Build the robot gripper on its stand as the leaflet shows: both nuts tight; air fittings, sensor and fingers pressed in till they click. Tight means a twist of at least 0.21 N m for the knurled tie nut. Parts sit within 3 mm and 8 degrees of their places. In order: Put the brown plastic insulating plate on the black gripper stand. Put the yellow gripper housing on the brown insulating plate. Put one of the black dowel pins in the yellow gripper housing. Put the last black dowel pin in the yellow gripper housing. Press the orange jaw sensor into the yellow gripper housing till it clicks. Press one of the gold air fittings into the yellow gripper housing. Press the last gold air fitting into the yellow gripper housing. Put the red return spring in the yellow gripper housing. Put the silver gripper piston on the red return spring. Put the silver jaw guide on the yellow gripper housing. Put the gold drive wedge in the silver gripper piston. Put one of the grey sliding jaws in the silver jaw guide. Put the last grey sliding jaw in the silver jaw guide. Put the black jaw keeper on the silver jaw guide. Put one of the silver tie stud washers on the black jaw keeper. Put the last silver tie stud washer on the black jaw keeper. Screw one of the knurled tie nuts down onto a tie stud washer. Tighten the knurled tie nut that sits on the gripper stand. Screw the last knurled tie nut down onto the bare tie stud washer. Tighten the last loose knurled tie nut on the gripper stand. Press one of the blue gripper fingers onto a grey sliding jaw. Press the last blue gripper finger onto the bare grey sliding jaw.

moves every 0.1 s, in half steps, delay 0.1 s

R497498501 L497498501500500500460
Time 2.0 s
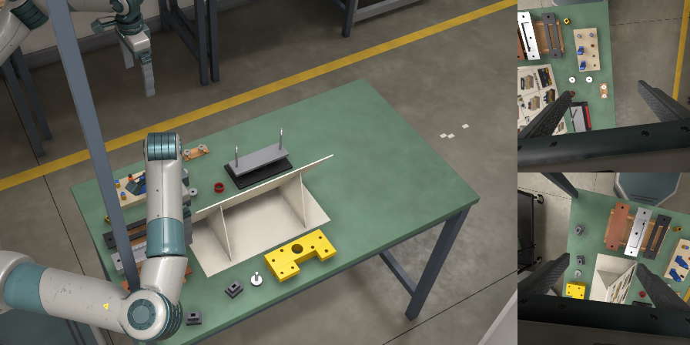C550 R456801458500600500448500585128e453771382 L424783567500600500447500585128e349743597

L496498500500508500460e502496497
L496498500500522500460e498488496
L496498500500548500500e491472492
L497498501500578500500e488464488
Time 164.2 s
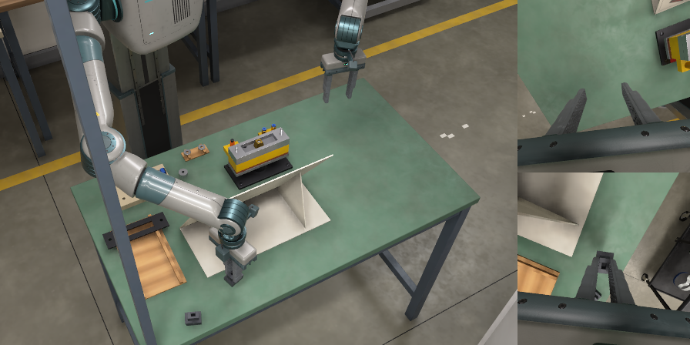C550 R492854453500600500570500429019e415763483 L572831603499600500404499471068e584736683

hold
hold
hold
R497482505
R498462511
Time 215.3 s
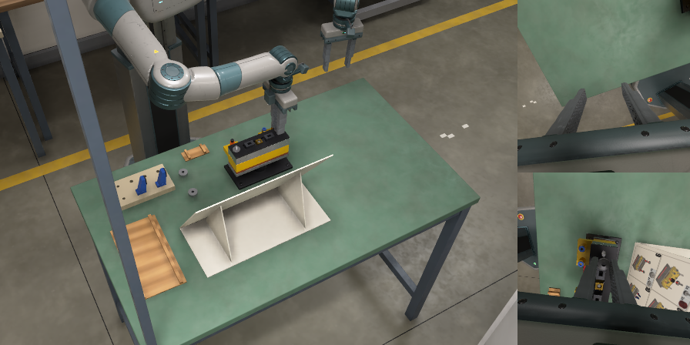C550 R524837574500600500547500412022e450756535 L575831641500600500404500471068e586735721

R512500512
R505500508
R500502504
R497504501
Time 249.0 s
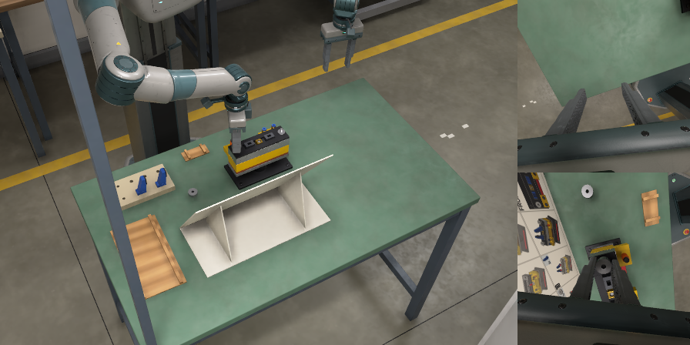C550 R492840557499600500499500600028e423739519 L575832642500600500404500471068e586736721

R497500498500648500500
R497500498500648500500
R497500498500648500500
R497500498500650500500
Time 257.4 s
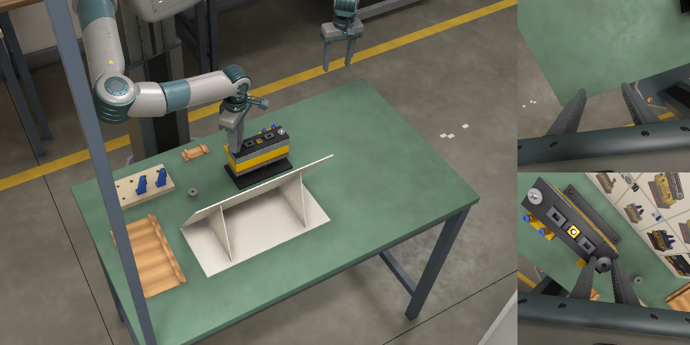C550 R492840557500600501451500413029e417755519 L575832642500600500404500471068e586735721

hold
hold
R497500498498502499500
hold
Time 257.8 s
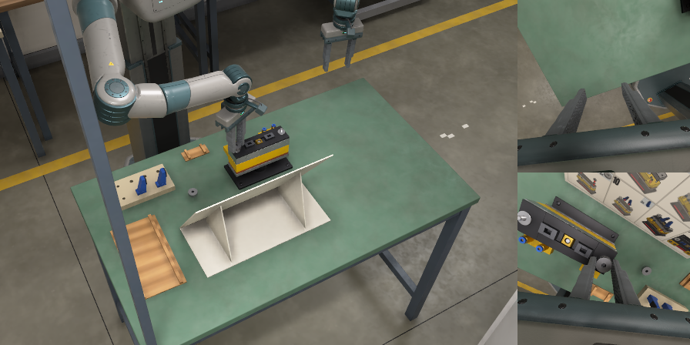C550 R492840557499600501436500423029e417756520 L575832642500600500404500471068e586735721

hold
R497500498500528500500e504498500
R497500498500554500500
R497500498500552500500
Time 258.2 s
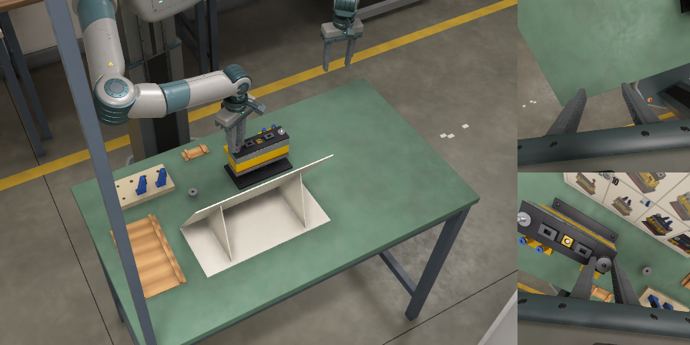C550 R492840557500600500433500425029e417756520 L575832642500600500404500471068e586735721

hold
R494498499
hold
hold
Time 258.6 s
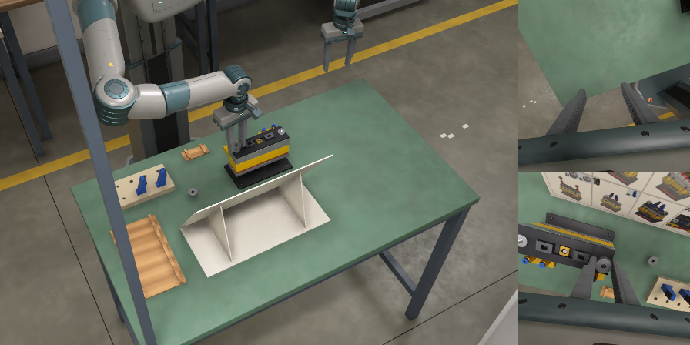C550 R492840557500600501419500442028e417757520 L575832641500600500404500471068e586736721

hold
R493498500499530502500
R493498500499554502500
R496498500499554502500
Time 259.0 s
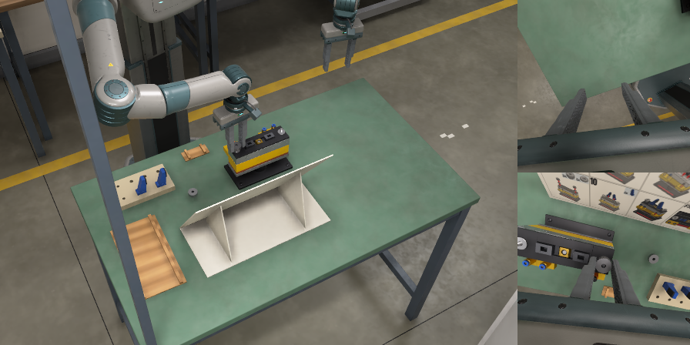C550 R492840557500600500415500448029e417757520 L575832642500600500404500471068e586736721

hold
hold
hold
hold
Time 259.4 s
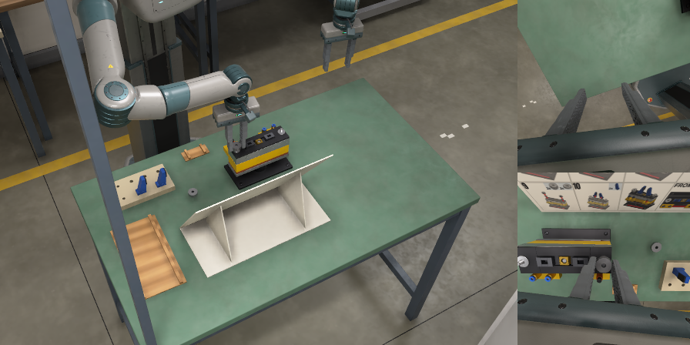C550 R492840557499600501406500465029e416758520 L575831642500600500404500471068e586735721

hold
R494500499498530499500
R494500499498554499500
R494500499500552500500
hold
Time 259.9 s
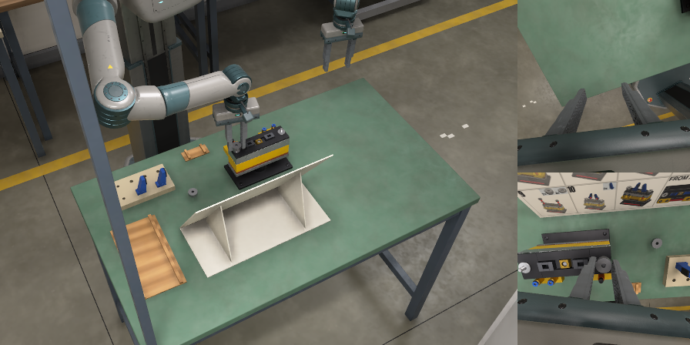C550 R492840557500600500403500477029e416759520 L575832642500600500404500471068e586736721

hold
hold
R495500501499502502500
hold
hold
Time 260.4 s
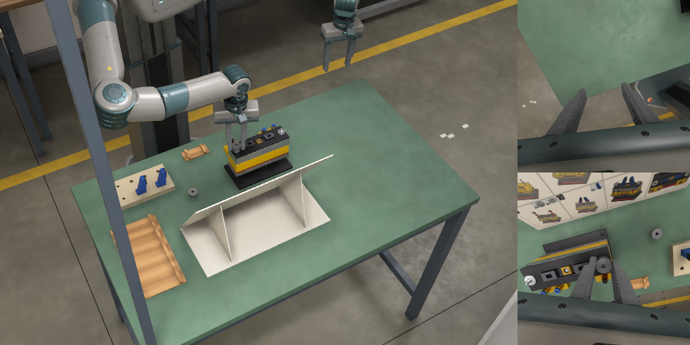C550 R492840557500600501400500490028e416760520 L575832642500600500404500471068e586736721

hold
R493500500500500500515
R493500500500500500510
R496498500
hold
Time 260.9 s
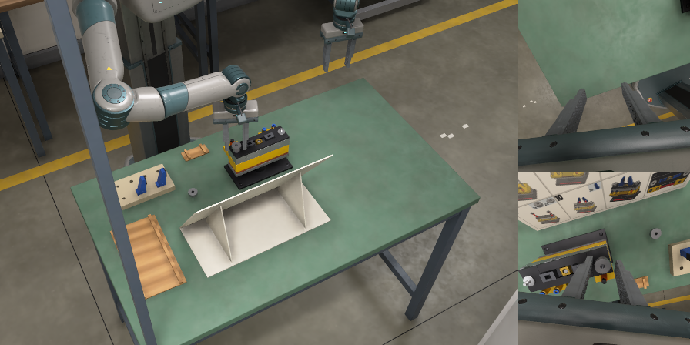C550 R491840557500600500400500491038e415760520 L575832641500600500404500471068e586736721

R497490501500498500500
R496478500500496500500
R484466492500480500500
R466458482500454500500e472460485
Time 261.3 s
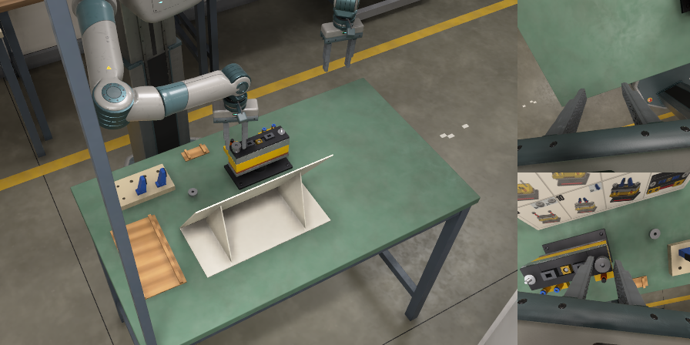C550 R491838556500600500401500490038e415760520 L575832641500600500404500471068e586736721

R443460471500424500500
R426466460500400500500
R421492457500390500509
R421528457500390500500
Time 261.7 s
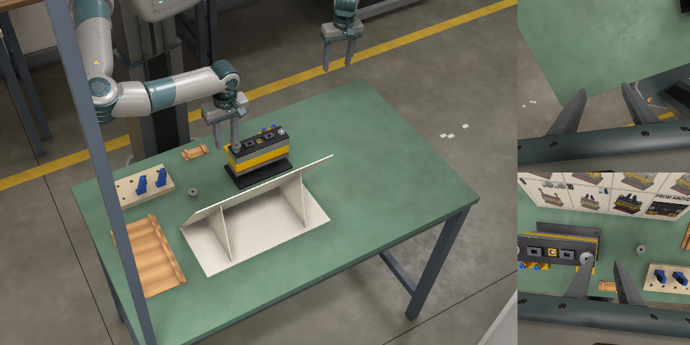C550 R483832552500600500414500449038e408753517 L575831642500600500404499471068e586735721

R426566460502396501500
R429590462502402501500e437522500
R433604464500406500500e445524502
R434608465500408500500e449528504
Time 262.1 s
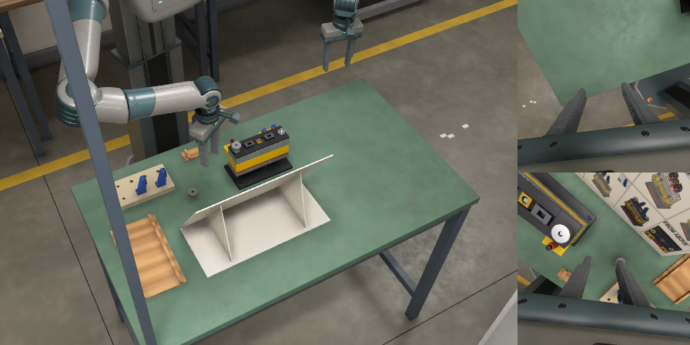C550 R472841546500600500451500413047e395754516 L575831642500600500404500471068e586735721

R436606467500412500500e456532507
R440598469500418500500e463532508
R450584475500432500500e471524506
R464562483498450499500e481518505
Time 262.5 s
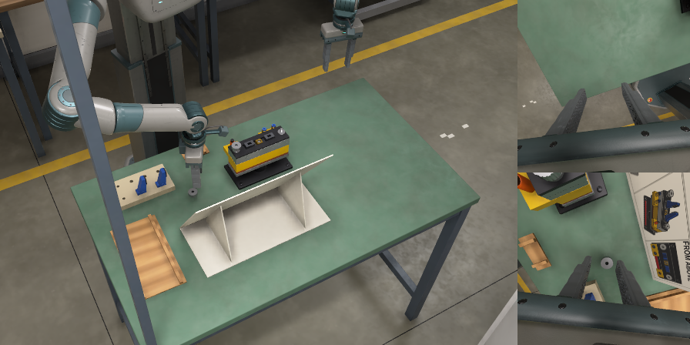C550 R461860539499600500505500400047e387758517 L575831641500600500404500471068e586735721

R476538490498470499500e489510503
R487518495
R494506499500494500500
hold
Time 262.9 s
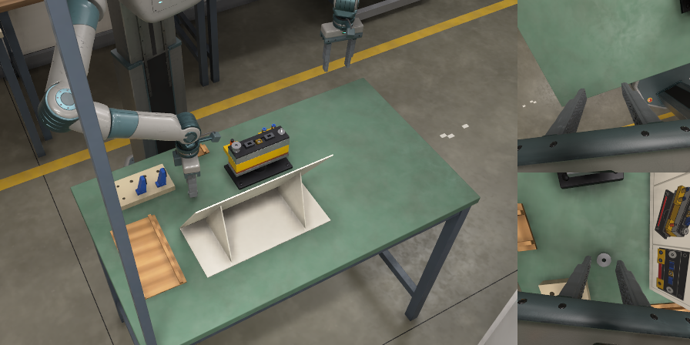C550 R457867537499600500523500403047e384761517 L575831641500600500404500471068e586735721

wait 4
R500498500
R502498501
hold
hold
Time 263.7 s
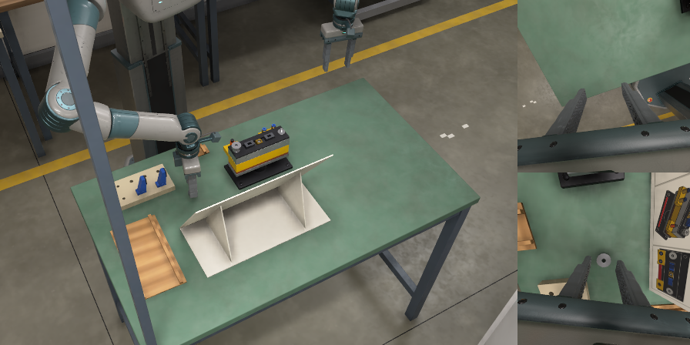C550 R457867537499600500523500403047e385761517 L575831641500600500404500471068e586735721

hold
R497500501501480498500
R497504501501462498500
R497510501501456498500
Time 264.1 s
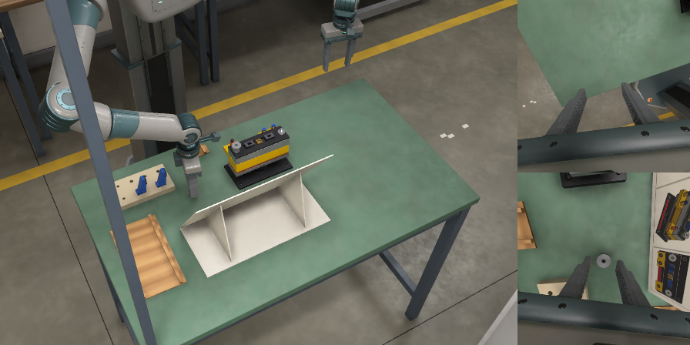C550 R458867537500600500528500404047e385761517 L575831641500600500404500471068e586735721

R499514502498462499500
R499522502498476499500
R499528502
R497526501
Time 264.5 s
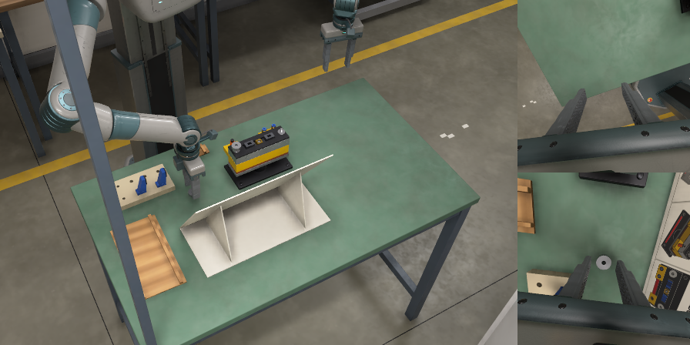C550 R458870537500600500547500412047e386761517 L575831641500600500404500471068e586735721

R497518501
hold
R499502502500500500460
R499500502500500500460
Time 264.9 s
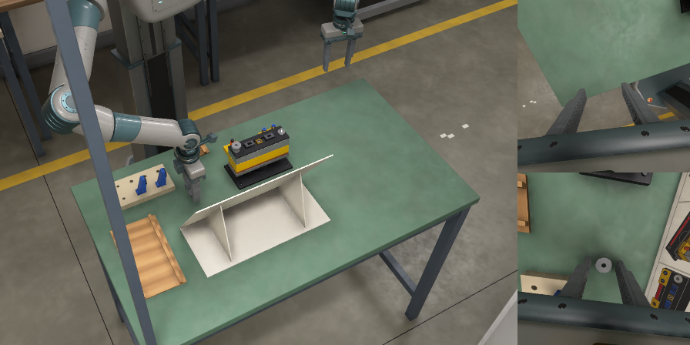C550 R458873537500600500548500412047e386763518 L575831641500600500404500471068e586735721

R499500502500500500463
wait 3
R497484501
R497464501
R498432499e492460490
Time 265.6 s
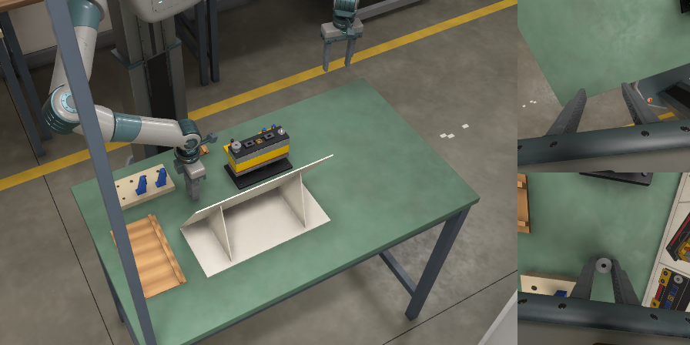C550 R458873537500600500548500412029e386763518 L575831641500600500404500471068e586735721

R499410502e488448488
R499412502e486448489
R496430502
R497458501
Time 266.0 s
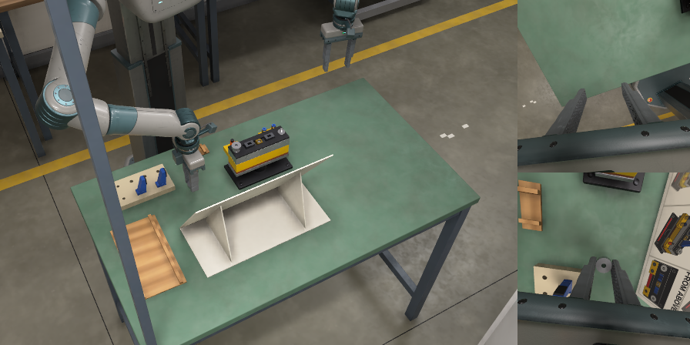C550 R458861537500600500548499412029e384756516 L575831641500600500404500471068e586735721

hold
hold
hold
hold
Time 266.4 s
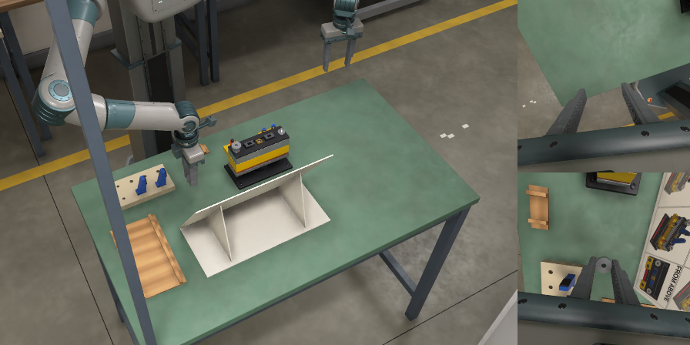C550 R458856537500600500548500412029e383753516 L575831641500600500404500471068e586735721

R506488506500490500500
R518474513500478500500
R538452523500456500500
R557430534500434500500
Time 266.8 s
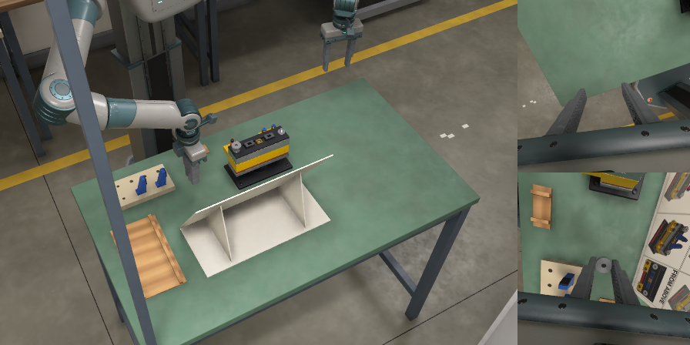C550 R459854538500600500554500416029e384752516 L575831641500600500404500471068e586735721

R575412542500416500500e583448494
R583402548500404500500e595434496
R589400551500396500500
R594408554500390500500
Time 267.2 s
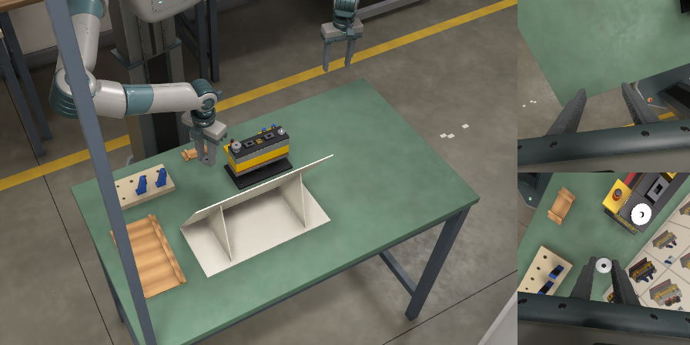C550 R472840545500600500586500450029e395745515 L575831641500600500404500471068e586735721

R599436557500384500500
R606466561500376500500
R611490564500370500500
R614502563500368500500e631498538
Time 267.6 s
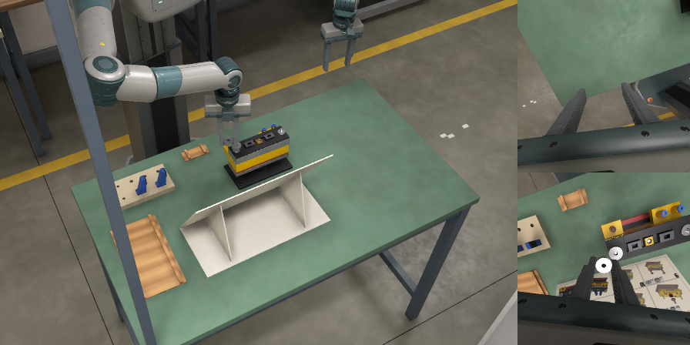C550 R489830554500600500599500515029e413737517 L575831642500600500404500471068e586735721

R614506563501368498500e628500546 Le502500497
R612506562501368498500
R611504564499368497500
R609508563499370497500
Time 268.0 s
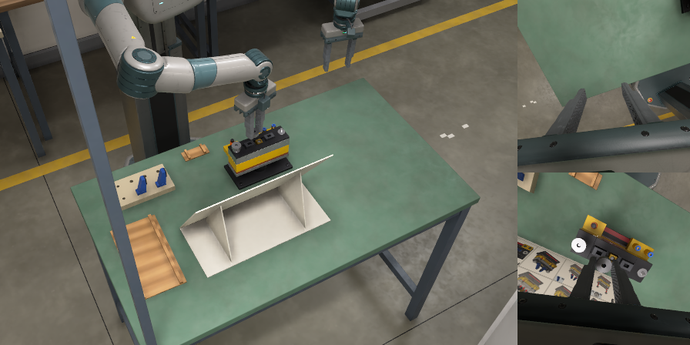C550 R508831564499600501562500579029e435737524 L575831641500600500404500471068e586736721

R606510561499374497500
R597514556499384497500
R577514543499410497500
R552514531499438497500
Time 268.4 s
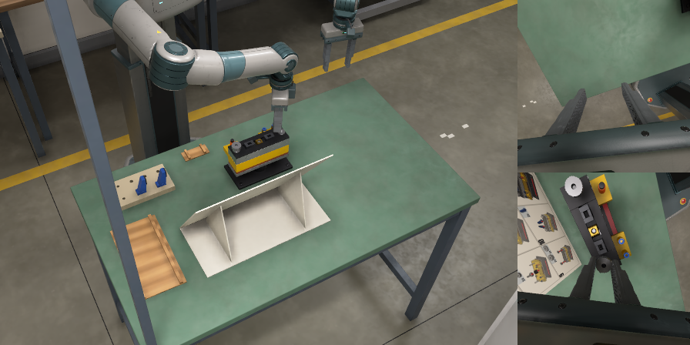C550 R525834574499600500497500600029e452740534 L575832642500600500404500471068e586735721

R527508516499464497500
R509504508
hold
hold
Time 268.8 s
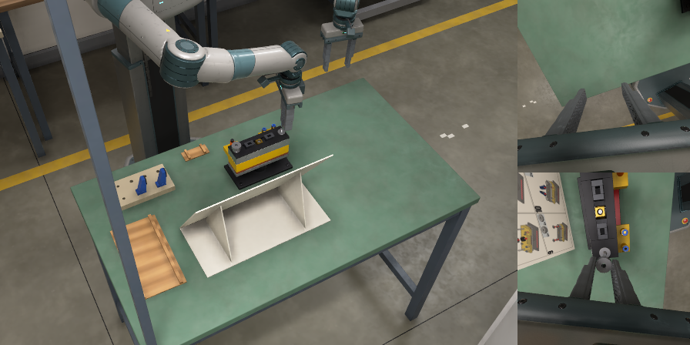C550 R531835577500600500476500597029e458742539 L575831642500600500404500471068e586735721

hold
hold
R487498499 Le501492491
R477500496502498501500
R474500494
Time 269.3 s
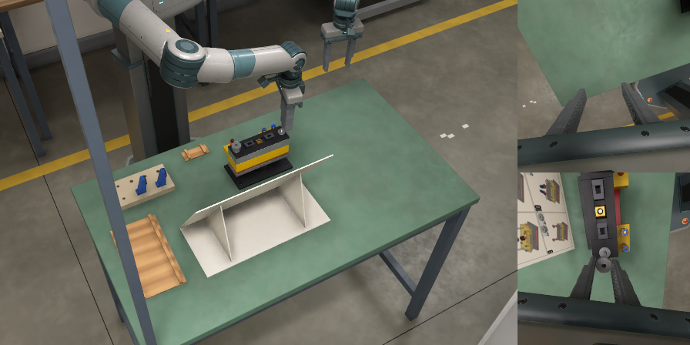C550 R531835577500600500475500597029e458742538 L575832642500600500404500471068e586735721

R478502494
R486502496
R493502500499500502500
R496504502
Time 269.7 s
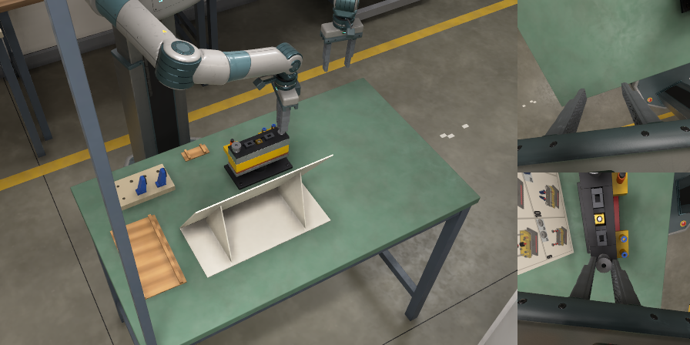C550 R527836576500600501475499597029e456741537 L575832641500600500404500471068e587734721

R497506501
R497508501
R496508500
hold
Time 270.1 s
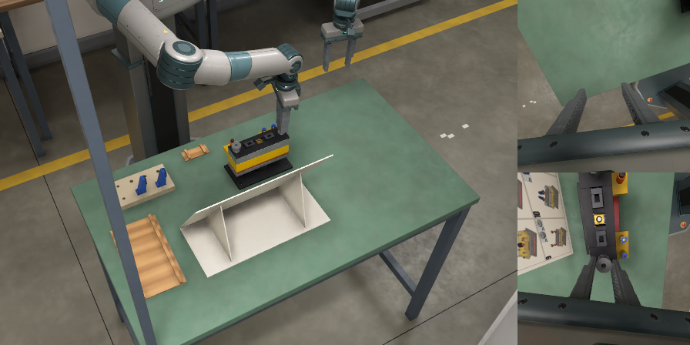C550 R527837576499600500475500597029e457742537 L575832642500600500404500471068e586734721

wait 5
R495498501
hold
hold
R495500501
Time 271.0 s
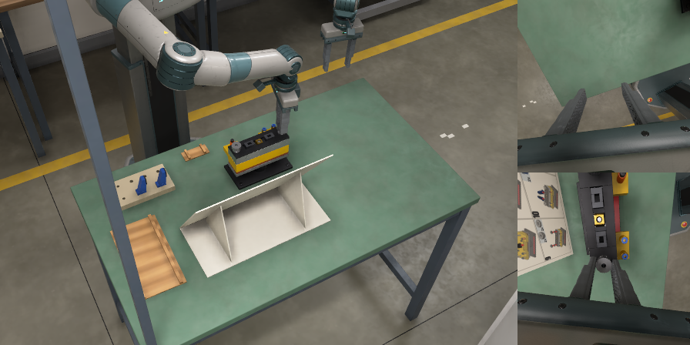C550 R527838576500600500475500597029e456743537 L575832641500600500404500471068e586734721

R495502501
R495504501
R495504501500508500500
R495502501500546500500
R495500501500592500500
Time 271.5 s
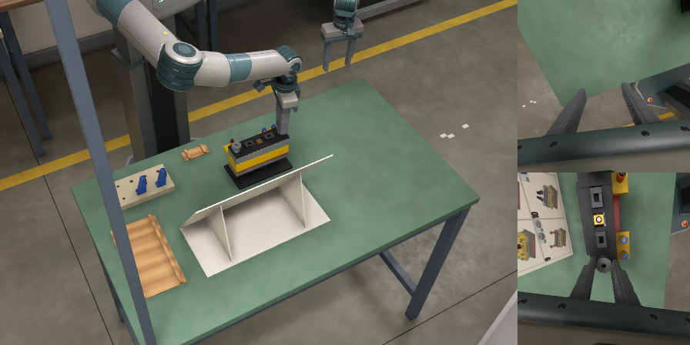C550 R527839576500600500475500597029e456743537 L575832642500600500404500471068e586734721

R493500500500626500500
R493500500500640500500
R493500500500646500500
R493500500502648501500
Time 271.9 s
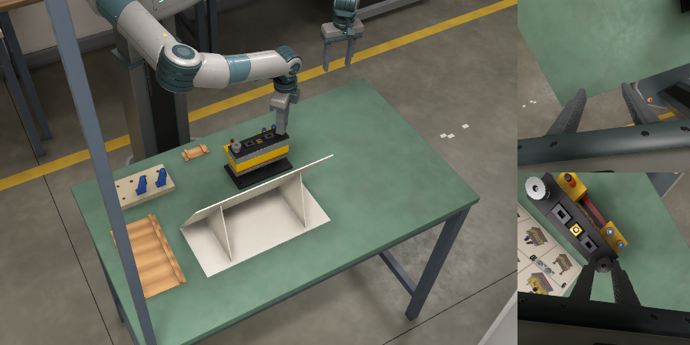C550 R527839576500600500543500590029e456744537 L575832642500600500404500471068e587734721

R493500500502648501500e501510503
R493500500502648501500
R493500500499648502500
R493500500499648502500
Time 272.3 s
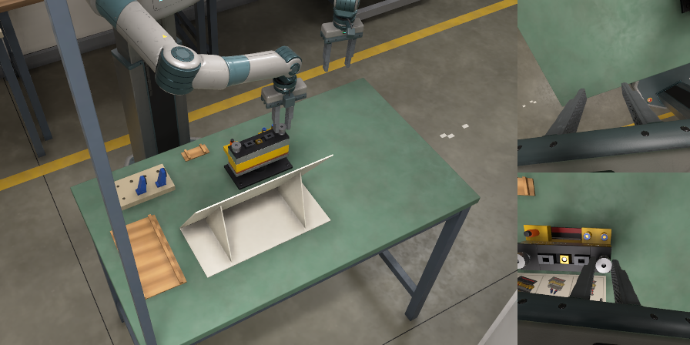C550 R527839576500600500596500528029e455745537 L575831642500600500404499471068e587734720

R493500500500648500500
R493500500502648501500
R492500502502648501500e502512501
R492500502502648501500
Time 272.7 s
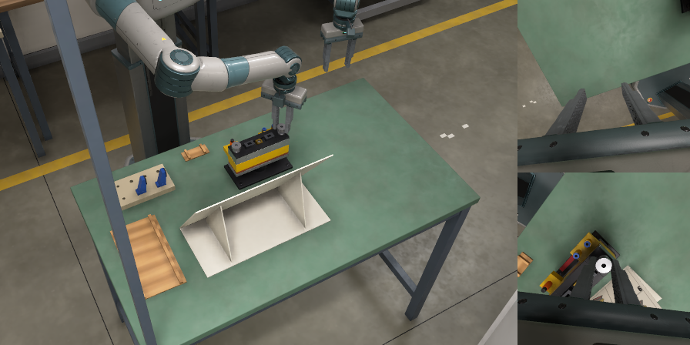C550 R527839576500600500590500457029e455748537 L575832642500600500404499471068e587734720

R492500502499648502500
R493500503501648503500
R493500503501648503500
R493500503502648501500
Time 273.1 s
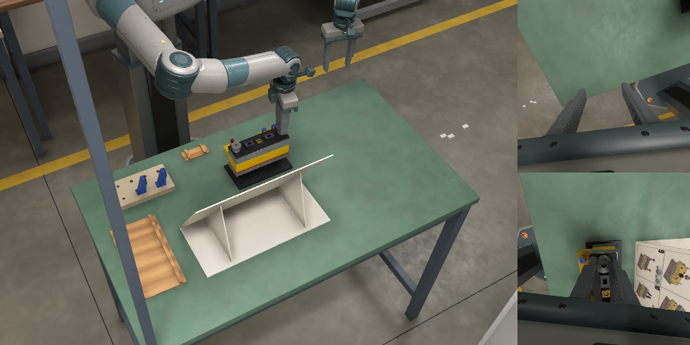C550 R527839576500600500519500402029e454749536 L575832641500600500404500471068e586734721

R493500503500648500500
R495500501500648500500
R495500501499648502500
R495500501502648501500
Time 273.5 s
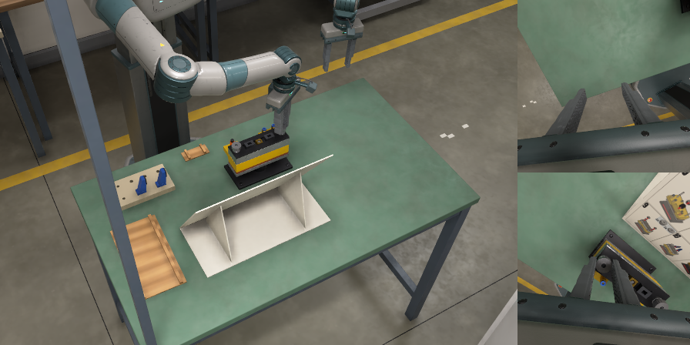C550 R527839576500600500448500414029e453752536 L575832641500600500404500471068e586734721

R495500501502648501500
R495500501502648501500
R495500501501650503500e500522507
R495500501499650502500
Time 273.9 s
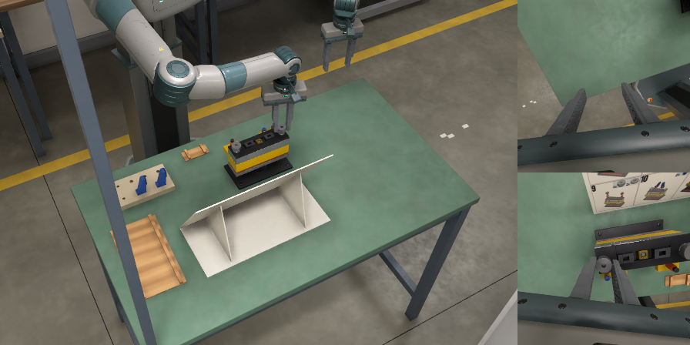C550 R527839576500600500400500491029e453756536 L575832642500600500404500471068e586734721

R495500501499648502500
R495500501499614502500
R495500501502570501500
hold
